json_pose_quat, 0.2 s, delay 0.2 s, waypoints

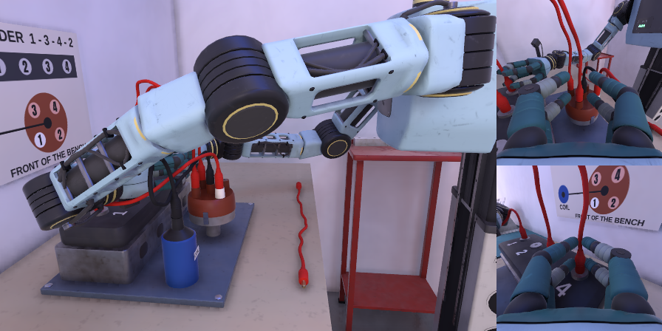R 646 23 160, 68 73 0, 73 -68 -1, 3, tips 18 -8 132, 19 11 132, -19 15 131, -19 -12 131. L 506 181 193, -34 -94 -1, -94 34 0, 26, tips 19 21 131, 19 -21 131, -19 -21 131, -19 21 131. Base. Camera 201 746 366, 26 -93 -28, -96 -26 -2
{"right": {"position": [0.646, 0.023, 0.160], "rotation": [0.286, -0.649, -0.281, -0.647], "gripper": 0.003, "thumb": [0.018, -0.008, 0.132], "index": [0.019, 0.011, 0.132], "middle": [-0.019, 0.015, 0.131], "ring": [-0.019, -0.012, 0.131]}, "left": {"position": [0.506, 0.181, 0.193], "rotation": [0.579, 0.407, -0.580, 0.402], "gripper": 0.026, "thumb": [0.019, 0.021, 0.131], "index": [0.019, -0.021, 0.131], "middle": [-0.019, -0.021, 0.131], "ring": [-0.019, 0.021, 0.131]}, "base": [0.000, 0.000, 0.000]}

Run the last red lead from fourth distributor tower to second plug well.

{"right": {"position": [0.639, 0.017, 0.164], "rotation": [0.285, -0.647, -0.281, -0.649], "gripper": 0.029, "thumb": [0.018, -0.023, 0.131], "index": [0.019, 0.023, 0.131], "middle": [-0.019, 0.022, 0.132], "ring": [-0.019, -0.022, 0.131]}, "left": {"position": [0.506, 0.181, 0.233], "rotation": [0.580, 0.405, -0.582, 0.401], "middle": [-0.019, -0.020, 0.131], "ring": [-0.019, 0.020, 0.131]}, "base": [0.000, 0.001, 0.000]}
